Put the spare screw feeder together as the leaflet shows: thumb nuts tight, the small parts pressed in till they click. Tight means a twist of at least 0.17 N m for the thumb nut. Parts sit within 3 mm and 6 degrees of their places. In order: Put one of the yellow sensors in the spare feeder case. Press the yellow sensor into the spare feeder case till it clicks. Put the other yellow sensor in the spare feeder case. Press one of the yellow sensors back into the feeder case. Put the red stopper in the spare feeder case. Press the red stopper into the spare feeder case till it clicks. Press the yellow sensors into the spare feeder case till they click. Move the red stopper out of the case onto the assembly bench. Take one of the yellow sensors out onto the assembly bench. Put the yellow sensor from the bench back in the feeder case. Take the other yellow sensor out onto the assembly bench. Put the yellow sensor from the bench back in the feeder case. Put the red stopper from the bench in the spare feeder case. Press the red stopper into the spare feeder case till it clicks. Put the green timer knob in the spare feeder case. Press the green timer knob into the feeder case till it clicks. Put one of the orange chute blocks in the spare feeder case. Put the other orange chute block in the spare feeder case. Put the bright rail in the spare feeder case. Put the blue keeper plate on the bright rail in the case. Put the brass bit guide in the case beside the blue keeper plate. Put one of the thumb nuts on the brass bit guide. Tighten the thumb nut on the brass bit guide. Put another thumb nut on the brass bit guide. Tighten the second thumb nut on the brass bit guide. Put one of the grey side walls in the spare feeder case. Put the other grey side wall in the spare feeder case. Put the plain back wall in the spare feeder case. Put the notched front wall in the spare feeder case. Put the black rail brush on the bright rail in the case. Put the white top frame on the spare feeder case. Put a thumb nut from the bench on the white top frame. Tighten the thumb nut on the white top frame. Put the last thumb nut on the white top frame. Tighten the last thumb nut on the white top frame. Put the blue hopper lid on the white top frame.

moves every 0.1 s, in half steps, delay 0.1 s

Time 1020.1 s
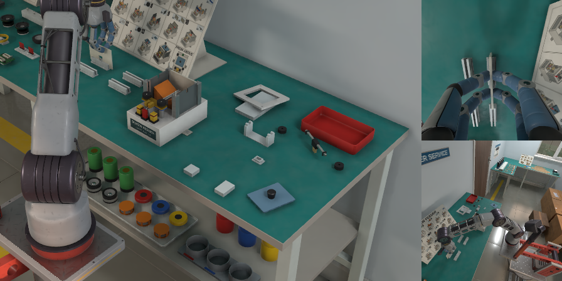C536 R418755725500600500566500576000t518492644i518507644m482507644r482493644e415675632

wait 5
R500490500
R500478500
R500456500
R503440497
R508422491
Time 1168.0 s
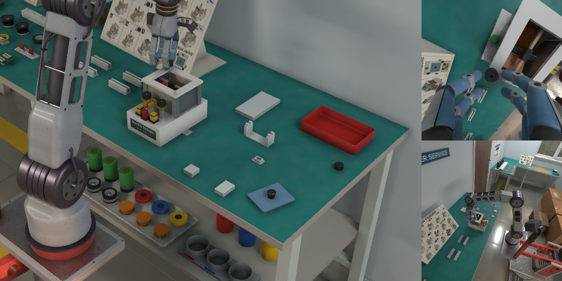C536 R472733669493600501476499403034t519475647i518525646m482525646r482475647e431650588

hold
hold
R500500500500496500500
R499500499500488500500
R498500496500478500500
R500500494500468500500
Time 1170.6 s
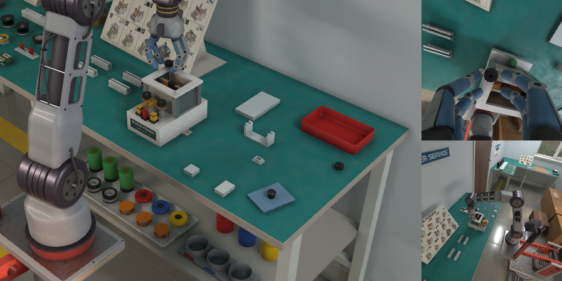C536 R475734663498600493596500471034t519475647i518525646m482525646r482475647e431650588

R506498500500458500500
R506498500500458500500
R504500501500458500500
R506500500500458500500
R506500502500458500500
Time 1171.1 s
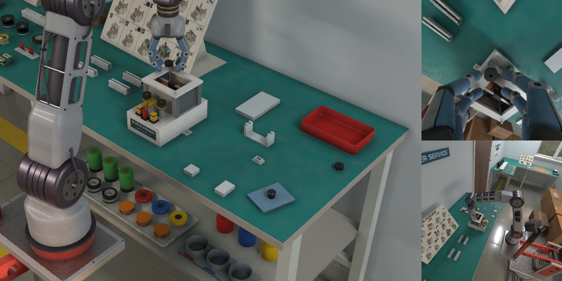C536 R477734663501600493600500508034t519475647i518525646m482525646r482475647e430650588

R507498501501458499500
R506500502500458500500
R504500501500458500500
R506502502500458500500
R504500501500458500500
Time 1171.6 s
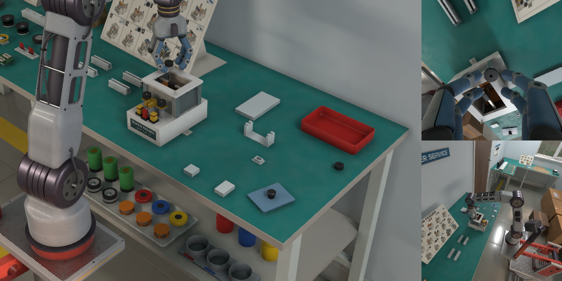C536 R478734664503600494590500543034t519475647i518525646m482525646r482475647e430650587

R506500502500460500500
R504500504500460500500
R506500505500458500500
R505502507500458500500
R503500505500458500500
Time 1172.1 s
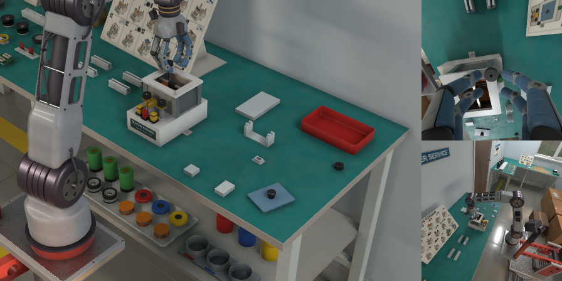C536 R480734665505600495569500572034t519475647i518525646m482525646r482475647e430650588

R503500505500458500500
R504500504500458500500
R504500504500458500500
R502500504500458500500
R500500506500458500500
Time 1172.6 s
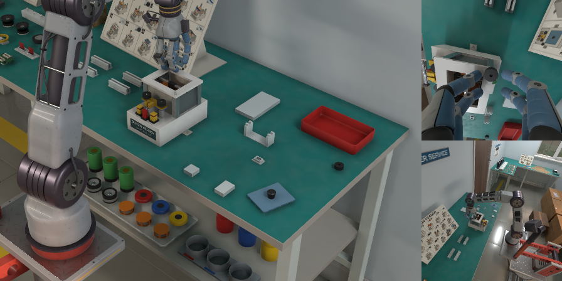C536 R480734666507600497539500592034t519475647i518525646m482525646r482475647e430650587

R502500507500458500500
R502500507500458500500
R500500506500458500500
R499500504500458500500
R499500504500460500500
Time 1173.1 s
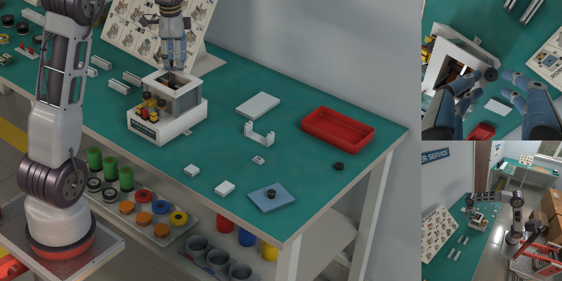C536 R481734667507600500503500600034t519475647i518525646m482525646r482475647e430650587

R499500507500460500500
R499500507500458500500
R499500507500458500500
R498500506500458500500
R498500506500458500500
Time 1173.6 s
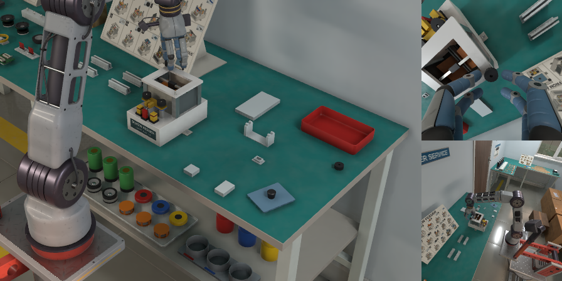C536 R480734669507600502467500595034t519475647i518525646m482525646r482475647e430650588

R496500504500458500500
R498500506500458500500
R496500504500458500500
R496500504500458500500
R496500504500458500500
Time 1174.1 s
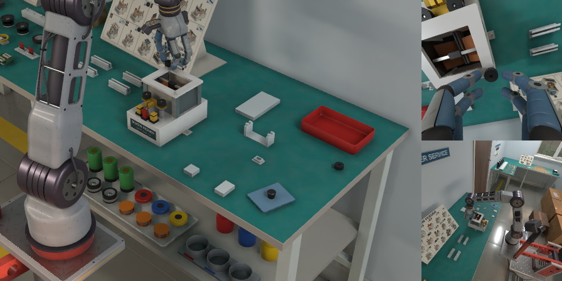C536 R479734670506600505436500576034t519475647i518525646m482525646r482475647e430650587

R496502504500458500500
R496500504500458500500
R496500502500458500500
R496500502500460500500
R496500502500460500500
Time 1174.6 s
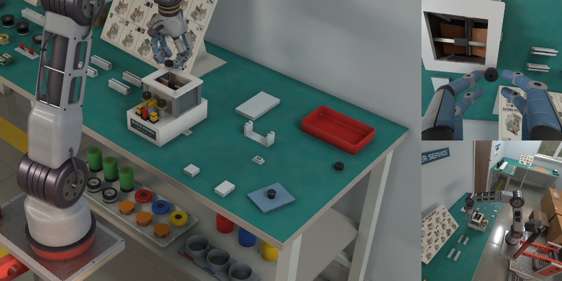C536 R478734671504600506413500549034t519475647i518525646m482525646r482475647e430650587

R495500503499458501500
R495498503499458501500
R493500502500458500500
R494500500501458501500
R494500500500458500500
